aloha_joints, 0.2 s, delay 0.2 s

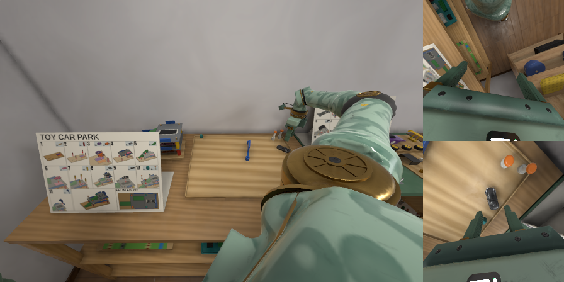R joints 87 107 -100 57 -101 88 -71, 163 -789 102, -2 -1 -100, -13 -99 1, 47. L joints 124 40 -97 124 143 -105 115, 386 138 263, -1 -1 -100, -1 100 -1, 110. Torso joints 276. Base. Head -54 39. Camera 142 -70 543, 46 -63 -62, -81 -59 0
[2.166, 0.701, -1.697, 2.157, 2.503, -1.834, 2.013, 1.00, 1.522, 1.862, -1.745, 0.987, -1.768, 1.539, -1.238, 0.43, 0.276, 0.000, 0.000, 0.000, -0.941, 0.672]

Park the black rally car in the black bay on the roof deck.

[2.166, 0.699, -1.697, 2.155, 2.503, -1.834, 2.014, 1.00, 1.556, 1.845, -1.833, 0.971, -1.698, 1.468, -1.221, 0.43, 0.276, 0.000, 0.000, 0.000, -0.941, 0.672]
